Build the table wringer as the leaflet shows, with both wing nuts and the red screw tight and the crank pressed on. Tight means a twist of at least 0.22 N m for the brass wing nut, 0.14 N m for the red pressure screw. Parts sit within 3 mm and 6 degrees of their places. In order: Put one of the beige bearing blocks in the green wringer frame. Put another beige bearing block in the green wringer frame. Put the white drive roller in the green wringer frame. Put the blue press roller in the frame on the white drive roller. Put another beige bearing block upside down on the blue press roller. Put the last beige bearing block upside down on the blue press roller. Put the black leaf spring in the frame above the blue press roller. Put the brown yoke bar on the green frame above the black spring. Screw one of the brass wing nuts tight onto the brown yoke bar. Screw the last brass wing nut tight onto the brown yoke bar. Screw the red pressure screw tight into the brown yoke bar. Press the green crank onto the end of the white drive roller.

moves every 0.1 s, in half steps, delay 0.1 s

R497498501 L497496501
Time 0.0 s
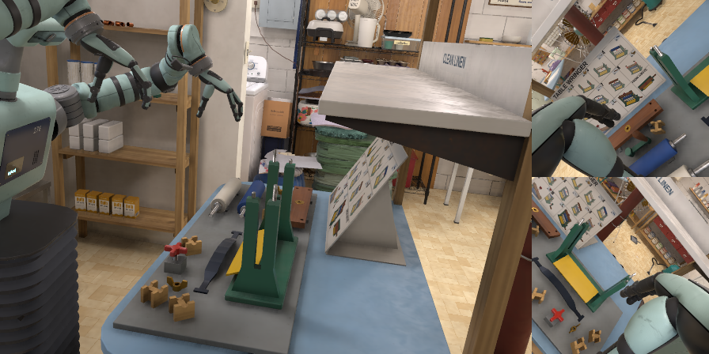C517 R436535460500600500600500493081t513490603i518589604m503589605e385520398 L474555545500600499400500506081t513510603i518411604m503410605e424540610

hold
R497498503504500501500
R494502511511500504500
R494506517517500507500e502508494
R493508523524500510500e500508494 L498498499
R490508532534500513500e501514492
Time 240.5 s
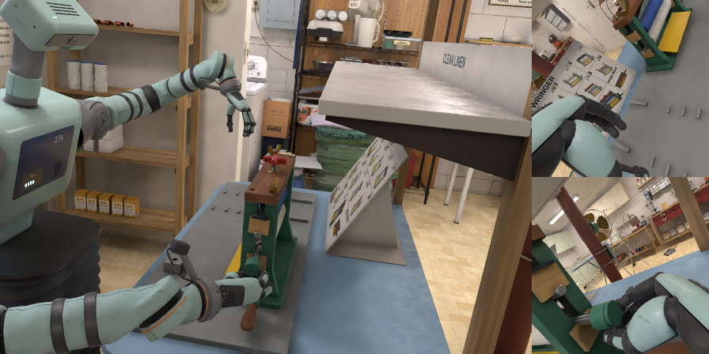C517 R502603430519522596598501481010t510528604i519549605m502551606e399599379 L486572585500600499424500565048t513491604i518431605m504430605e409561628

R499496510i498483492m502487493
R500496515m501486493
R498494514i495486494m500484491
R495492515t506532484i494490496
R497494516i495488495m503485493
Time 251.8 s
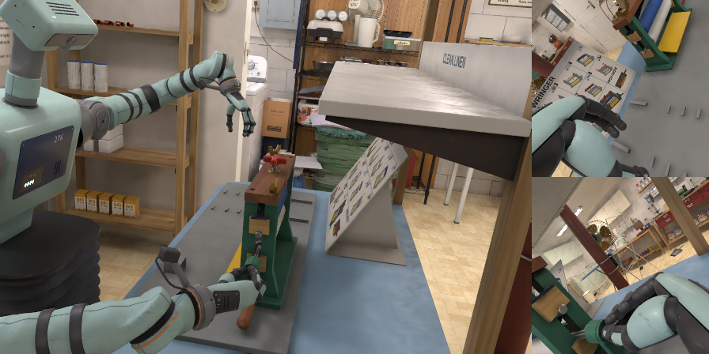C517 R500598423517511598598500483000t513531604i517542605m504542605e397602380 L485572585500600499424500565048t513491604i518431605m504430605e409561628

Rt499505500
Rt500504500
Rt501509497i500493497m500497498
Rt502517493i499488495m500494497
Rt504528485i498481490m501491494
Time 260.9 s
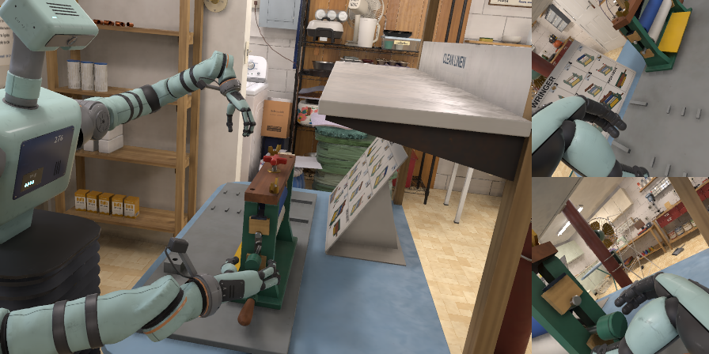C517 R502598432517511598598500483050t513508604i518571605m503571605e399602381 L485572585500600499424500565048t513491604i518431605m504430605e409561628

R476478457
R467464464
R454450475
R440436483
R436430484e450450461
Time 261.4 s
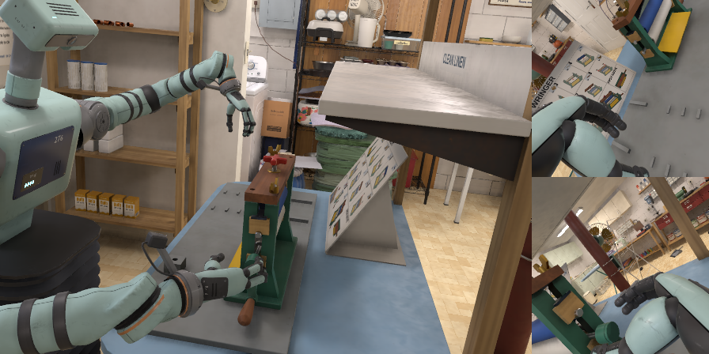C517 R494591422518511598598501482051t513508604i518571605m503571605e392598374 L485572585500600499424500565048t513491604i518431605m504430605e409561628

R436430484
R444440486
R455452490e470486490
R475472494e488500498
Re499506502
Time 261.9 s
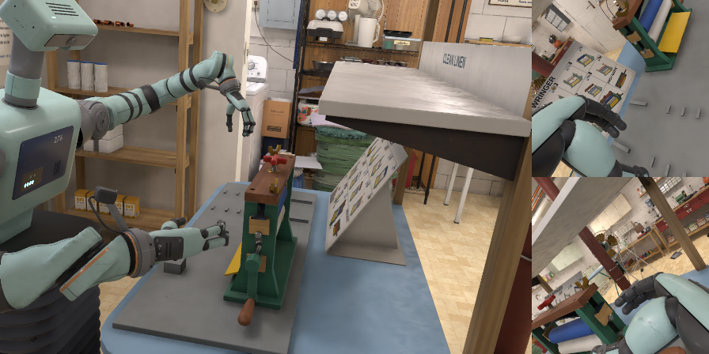C517 R479575419518511598598501482051t513508604i518571605m503571605e378586366 L485572585500600499424501565048t513491604i518431605m504430605e409561628

R498496499
hold
hold
hold
hold
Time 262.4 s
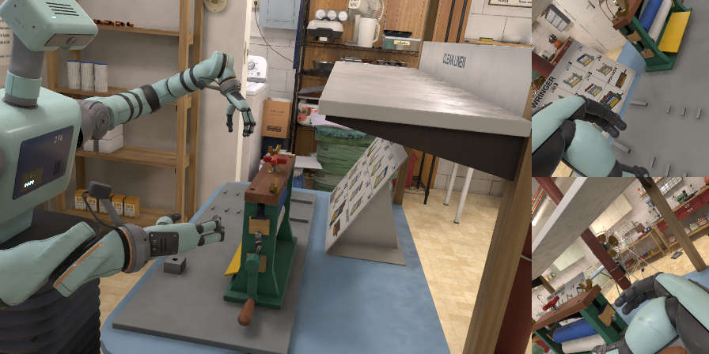C517 R478574418517511598598501482051t513508604i518571605m503571605e377587366 L485572585500600499424500565048t513491604i518431605m504430605e409561628

hold
hold
hold
hold
hold
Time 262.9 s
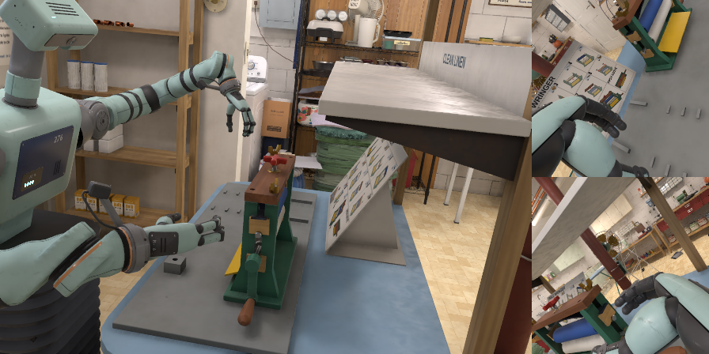C517 R478574418517511598598500483051t513508604i518571605m503571605e377587366 L485572585500600499424500565048t513491604i518431605m504430605e409561628

done
